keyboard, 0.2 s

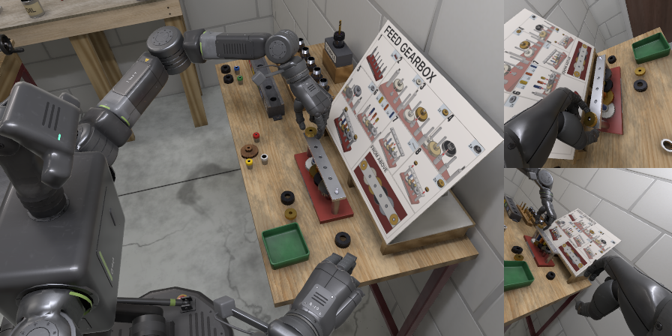R 76 615 273, 32 86 39, 55 -50 67, 51, tips 15 14 124, 23 79 126, 6 79 125, -10 40 66, -21 39 59. L 83 673 719, -1 100 0, -69 -1 72, 22, tips 15 -21 124, 15 -73 126, 7 -44 69, -10 -41 61, -22 -40 55. Base. Camera 782, -8 74 66, 99 10 0

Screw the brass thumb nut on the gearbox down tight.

L> a1 q18 x1 middle -1 1 2 ring 0 0 1 little 0 0 1
